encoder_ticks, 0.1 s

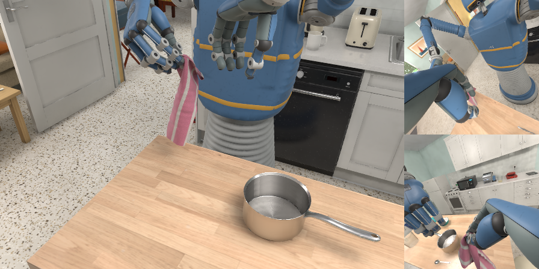R joints 153 28 31 122 21 5 -3, 622 -5 365, -2 74 -68, 100 2 -1, 0, tips 26 63 198, 36 84 201, 7 79 199, -22 81 194. L joints 133 28 46 72 -11 -89 -101, 632 200 387, 4 -5 -100, 57 82 -2, 34, tips 26 -45 198, 37 -105 199, 7 -105 199, -22 -106 193. Torso joints 330. Camera 1427 463 737, -74 -36 -57, -43 90 1
3783,2372,2398,3441,2282,2101,2009,0,26,63,198,36,84,201,7,79,199,-22,81,194,3567,2370,2569,2865,1927,1040,895,34,26,-45,198,37,-105,199,7,-105,199,-22,-106,193,330

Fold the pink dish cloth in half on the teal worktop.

3851,2294,2355,3410,2307,2040,2027,0,30,97,185,35,62,192,8,71,195,-22,81,194,3628,2426,2497,2942,1935,1172,1054,34,27,-44,197,37,-105,199,7,-105,199,-22,-105,194,330
